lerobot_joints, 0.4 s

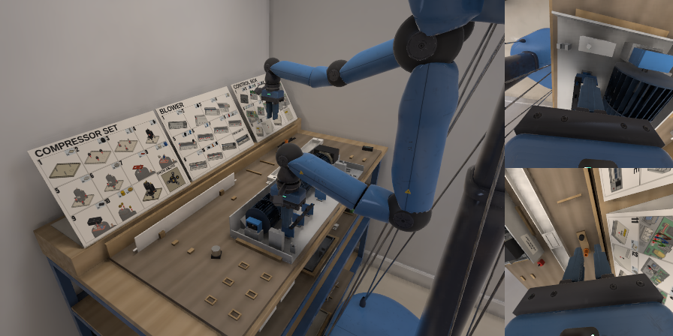R joints 8 57 38 0 -96 87, 718 -304 206, -1 0 -100, 100 -9 -1, 22. L joints -1 -12 119 0 -107 -89, 357 212 72, 0 0 -100, 100 0 0, 0. Torso joints 756. Base. Camera -1 909 666, 50 -73 -46, -83 -56 -2
{"right_j1.pos": 7.9, "right_j2.pos": 57.5, "right_j3.pos": 38.1, "right_j4.pos": 0.0, "right_j5.pos": -96.0, "right_j6.pos": 87.3, "right_grip.pos": 23, "left_j1.pos": -0.9, "left_j2.pos": -11.7, "left_j3.pos": 118.9, "left_j4.pos": -0.1, "left_j5.pos": -107.2, "left_j6.pos": -89.4, "left_grip.pos": 0, "t1.pos": 755.6, "forward.pos": 0.0, "left.pos": 0.0, "turn_left.pos": 0.0}

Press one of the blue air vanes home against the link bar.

{"right_j1.pos": 7.8, "right_j2.pos": 58.0, "right_j3.pos": 37.0, "right_j4.pos": -0.1, "right_j5.pos": -95.4, "right_j6.pos": 87.3, "right_grip.pos": 23, "left_j1.pos": -0.9, "left_j2.pos": -11.7, "left_j3.pos": 117.7, "left_j4.pos": -0.1, "left_j5.pos": -106.1, "left_j6.pos": -89.4, "left_grip.pos": 0, "t1.pos": 755.3, "forward.pos": 0.0, "left.pos": -0.1, "turn_left.pos": 0.0}
